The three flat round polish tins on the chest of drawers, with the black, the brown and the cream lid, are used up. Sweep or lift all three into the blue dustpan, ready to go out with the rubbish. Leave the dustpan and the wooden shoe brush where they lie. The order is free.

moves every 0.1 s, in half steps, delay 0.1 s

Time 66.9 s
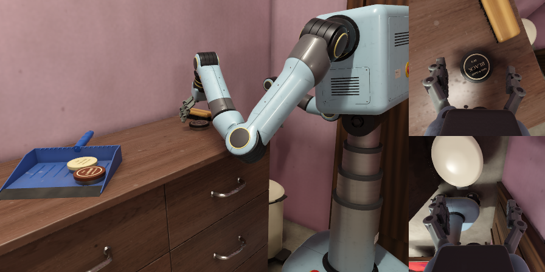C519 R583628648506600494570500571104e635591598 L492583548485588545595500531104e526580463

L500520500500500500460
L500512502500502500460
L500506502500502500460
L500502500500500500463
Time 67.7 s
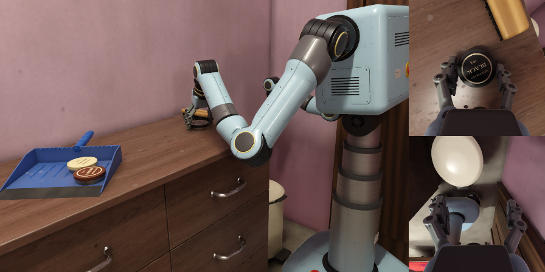C519 R583628648506600494570500571104e635591598 L492587548486588545595500531073e528582463

hold
L500474500
L498448500500498500500
L490426492500492500500
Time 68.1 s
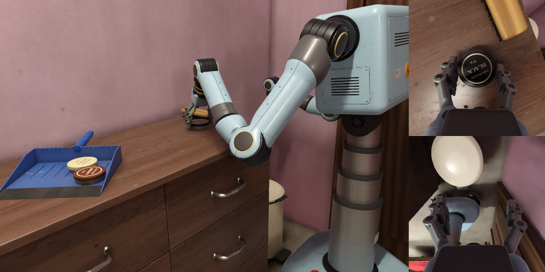C519 R583628648506600494570500571104e635591598 L492582548485588545595500531072e526580464

L485426483500486500500
L487448483500488500500
hold
L500496500
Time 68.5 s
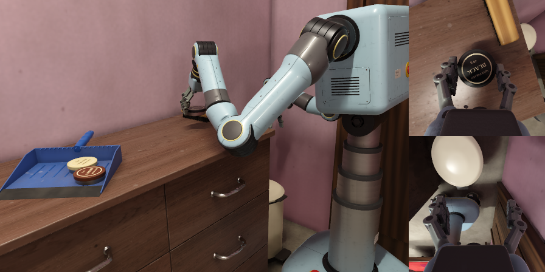C519 R583628648506600494570500571104e635591598 L490572545482588543593500538072e519574463

hold
hold
L485486485500492500500
L468476466500480500500
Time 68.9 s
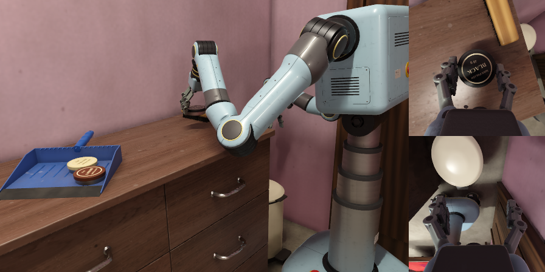C519 R583628648506600494570500571104e635591598 L489572545482588543592500539072e518573463

L447474441500472500500
L436482425500468500500
L426488412498466502500
L424492410494466504500
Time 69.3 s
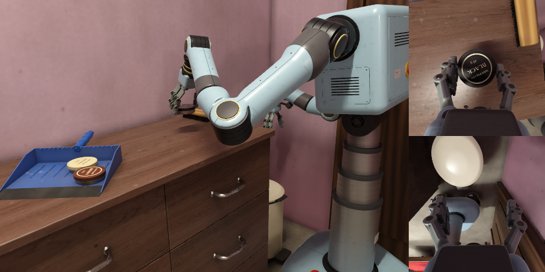C519 R583628648506600494570500571104e635591598 L477568531473589537582501558072e513551441

L438494425490472501500
L451494441488478501500
L460492452486480501500
L459490448484480499500
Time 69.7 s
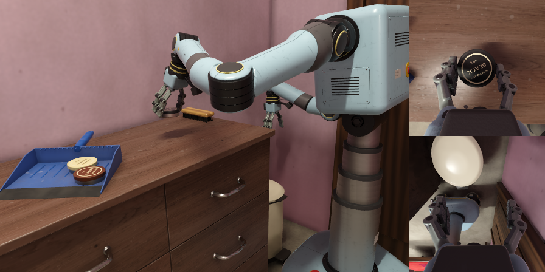C519 R583628648506600494570500571104e635591598 L466567518466591525571506570072e513535432

L445490433484476493500
L430492416485470489500
L423494408484464493500
L425494408484464499500
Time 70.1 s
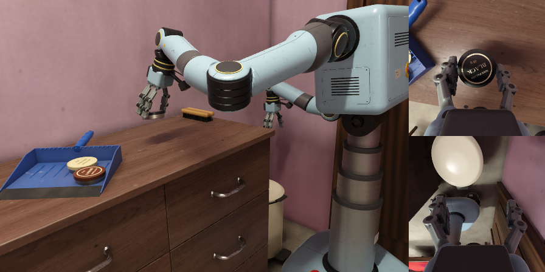C519 R583628648506600494570500571104e634591598 L453565503469594510556510582072e512535434

L427496406484464503500
L427498404488464505500
L425498406492466508500
L422498410494466510500
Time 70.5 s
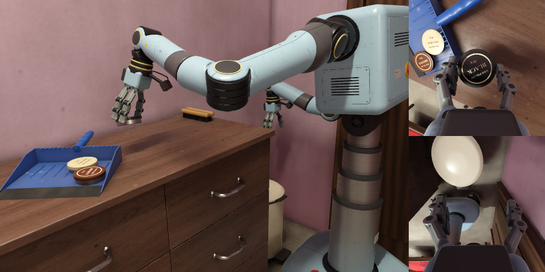C519 R583628648506600494570500571104e635591598 L438565485466594495535518592072e511534434

L420498412499466512500
L424504416505466512500
L438504427509470512500
L453504444514476509500
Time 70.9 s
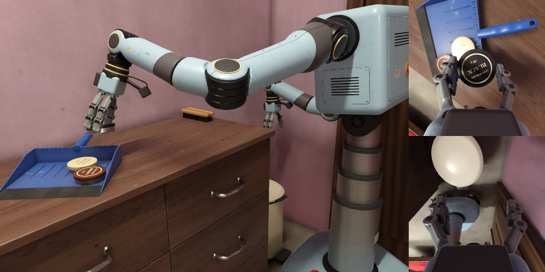C519 R583628648506600494570500571104e635591598 L423565468462592489512516598072e511533434

L460502454514482507500
L462504456516482505500
L460506456514482507500
L460508456511482511500
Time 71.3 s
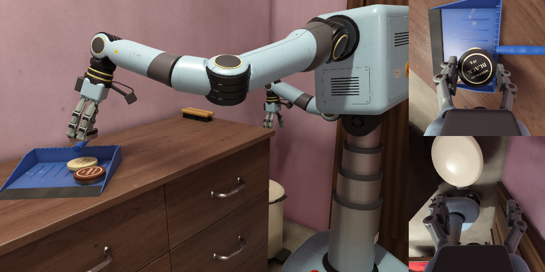C519 R583628648506600494570500571104e635591598 L415566459460591494499506600072e510532434

L460508456509484512500
L458508452507482512500
L451512443505476510500
L447524441502470504500
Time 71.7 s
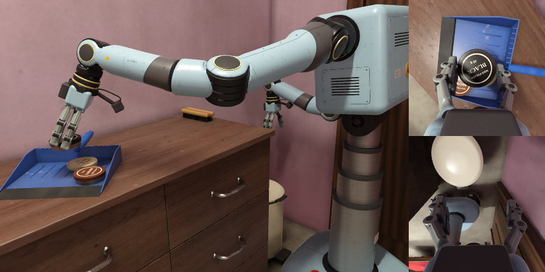C519 R583628648506600494570500571104e635591598 L407568449454589493485500599072e509534437

L460538456500472502500
L479544479498478500500
L492530492496488502500
hold
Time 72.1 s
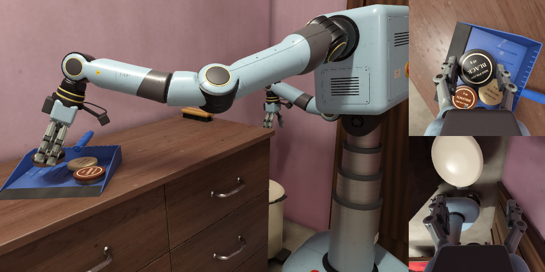C519 R583628648506600494570500571104e635591598 L401575442456589487470500595072e505539447

hold
hold
hold
L502516500
L500532500
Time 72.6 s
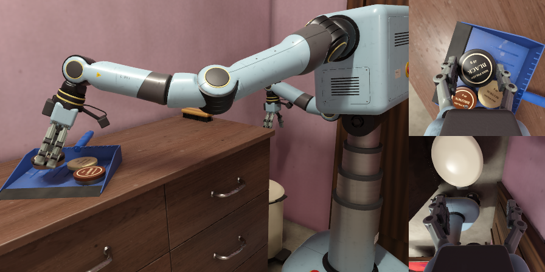C519 R583628648506600494570500571104e635591598 L401576443455588486470500595072e505539447

L500544500
L500540502
L502530502
L502520500
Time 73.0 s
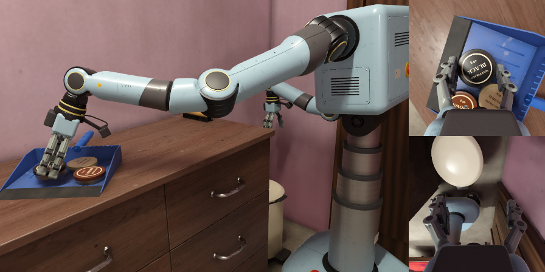C519 R583628648506600494570500571104e635591598 L401584443455588486470500595072e505542447

L502510500
L500506500500498500514
hold
hold
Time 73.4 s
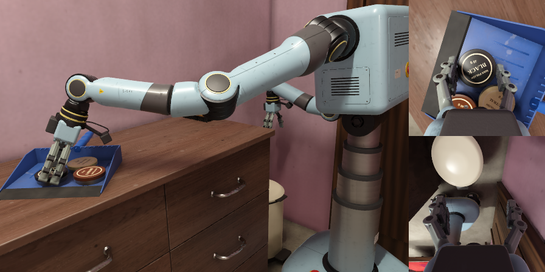C519 R583628648506600494570500571104e635591598 L401586443455588486470500595075e505543448

L502500500
hold
hold
hold
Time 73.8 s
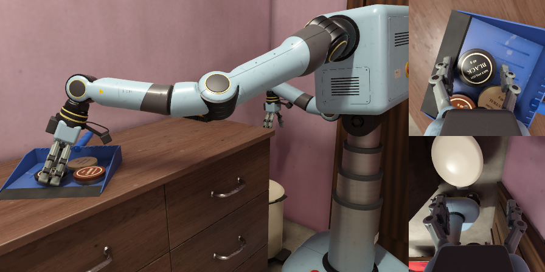C519 R583628648506600494570500571104e635591598 L401586443455588486469500595087e506543448

L500474500
L502446502
L502416500502500492500
L506406496507500484517
L521412485509500478500
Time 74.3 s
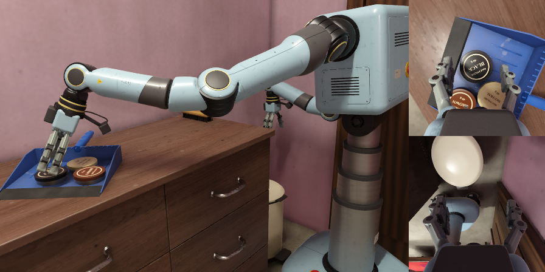C519 R583628648506600494570500571104e635591598 L401575443458590487469500595087e502537451

L538428470507500476500
L544452460505500476500
L538472464505500478500
L523490479505500484500
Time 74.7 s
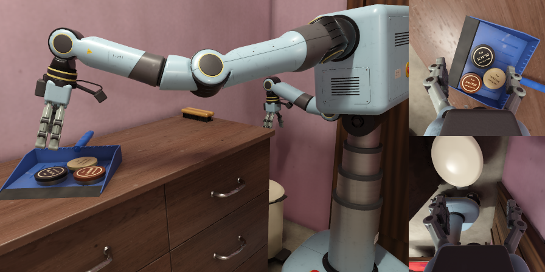C519 R583628648506600494570500571104e634591598 L408562437472596491470500595104e499527453

hold
hold
L502500500
hold
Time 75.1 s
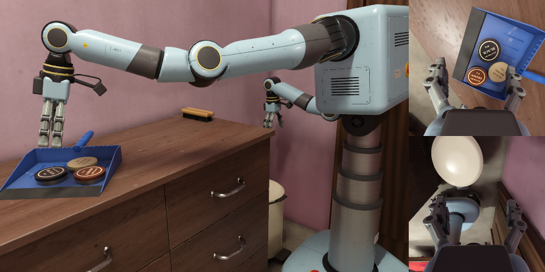C519 R583628648506600494570500571104e635591598 L409562435477597493470499595104e499525454

hold
hold
hold
hold
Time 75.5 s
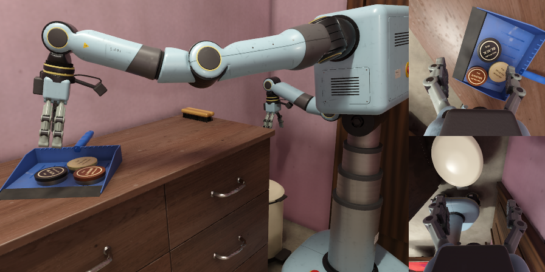C519 R583628648506600494570500571104e635591598 L410562435477597493469500595104e499525454

hold
hold
hold
hold
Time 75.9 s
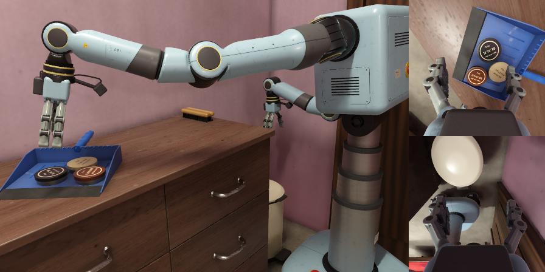C519 R583628648506600494570500571104e635591598 L410562435477597493469500595104e499525454

hold
hold
hold
hold
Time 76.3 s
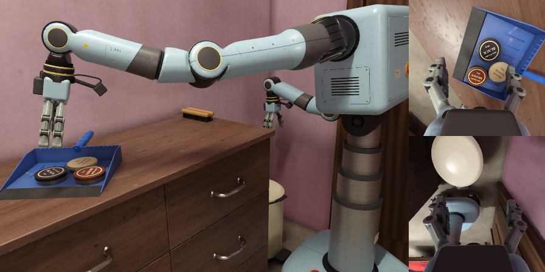C519 R583628648506600494570500571104e635591598 L410562435477597493469500595104e499525454

done
